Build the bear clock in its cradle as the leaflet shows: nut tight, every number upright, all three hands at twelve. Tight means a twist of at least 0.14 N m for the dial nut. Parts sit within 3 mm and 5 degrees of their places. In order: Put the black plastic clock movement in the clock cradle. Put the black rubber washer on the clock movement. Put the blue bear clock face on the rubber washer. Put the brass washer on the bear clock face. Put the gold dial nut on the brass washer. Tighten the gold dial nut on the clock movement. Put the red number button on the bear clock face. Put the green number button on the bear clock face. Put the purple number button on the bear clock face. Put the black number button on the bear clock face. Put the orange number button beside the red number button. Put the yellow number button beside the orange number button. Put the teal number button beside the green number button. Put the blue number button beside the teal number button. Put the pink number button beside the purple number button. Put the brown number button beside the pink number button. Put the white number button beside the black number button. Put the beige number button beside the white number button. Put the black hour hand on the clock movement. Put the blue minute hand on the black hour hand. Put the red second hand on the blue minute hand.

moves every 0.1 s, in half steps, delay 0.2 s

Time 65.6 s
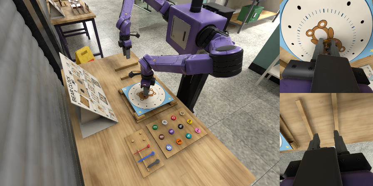C546 R473630467500600498454502589040e493540541 L506650394499600499463499407019e568563348

hold
hold
hold
hold
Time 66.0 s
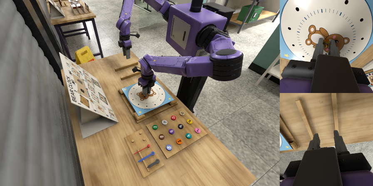C546 R473630467500600498454502589040e493540541 L506650394499600500424499435019e569565347

hold
hold
hold
L501496502
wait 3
L501498502500500500515
L501498502500500500511
hold
hold
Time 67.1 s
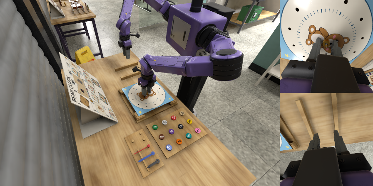C546 R473630467500600498454502589040e493540541 L506650394499600500424499435034e569565347

L502500499502478499500
L502500499500436500500e501494502
L500500500500398500500
L500500500500376500500
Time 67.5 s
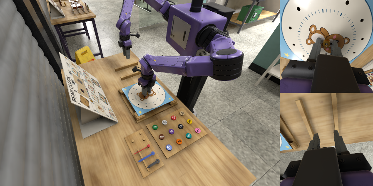C546 R473630467500600498454502589040e493540541 L506650394499600500428500430030e569565347

L498500501500368500500e491482508
L500500500499368498500
L500500500499368498500
L499498498499368498500e492478509
